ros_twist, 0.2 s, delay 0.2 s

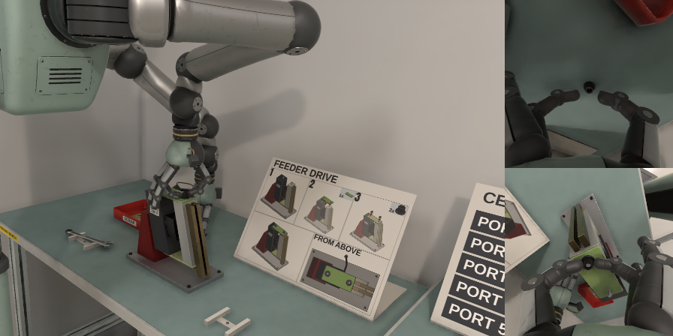R 348 -94 206, 0 0 -100, -94 35 0, 14, tips 0 -18 129, 23 78 145, 0 15 131, -23 77 145. L 534 53 24, -2 -1 -100, 82 58 -2, 24, tips 0 22 129, 23 -102 129, 0 -20 131, -23 -102 129. Base. Camera -307 -938 598, 70 66 -28, 70 -71 6

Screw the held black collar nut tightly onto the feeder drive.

right_twist: {linear: {x: 0.002, y: 0.002, z: -0.001}, angular: {x: 0.01, y: 0.00, z: -0.41}}
right_gripper: {position: 0.000}
right_thumb: {thumb_x: 0.000, thumb_y: 0.000, thumb_z: 0.000}
right_index: {index_x: 0.000, index_y: 0.000, index_z: 0.000}
right_middle: {middle_x: 0.000, middle_y: 0.000, middle_z: 0.000}
right_ring: {ring_x: 0.000, ring_y: 0.000, ring_z: 0.000}
left_twist: {linear: {x: 0.000, y: 0.000, z: 0.000}, angular: {x: 0.00, y: 0.00, z: 0.00}}
left_gripper: {position: 0.024}
left_thumb: {thumb_x: 0.000, thumb_y: 0.000, thumb_z: 0.000}
left_index: {index_x: 0.000, index_y: 0.000, index_z: 0.000}
left_middle: {middle_x: 0.000, middle_y: 0.000, middle_z: 0.000}
left_ring: {ring_x: 0.000, ring_y: 0.000, ring_z: 0.000}
cmd_vel: {linear: {x: 0.000, y: 0.000}, angular: {z: 0.00}}
